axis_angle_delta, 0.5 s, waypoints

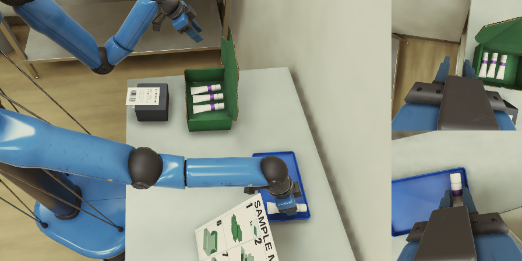R 792 -303 919, 40 -15 -90, -5 -99 14, 28. L 572 320 1044, 58 2 -82, -2 -100 -4, 34. Base. Camera 482 -560 1827, 5 51 -86, 100 -9 0

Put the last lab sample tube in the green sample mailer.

right position: -4.8 4.6 4.0; gripper: 2.4
left position: 0.0 0.0 0.0
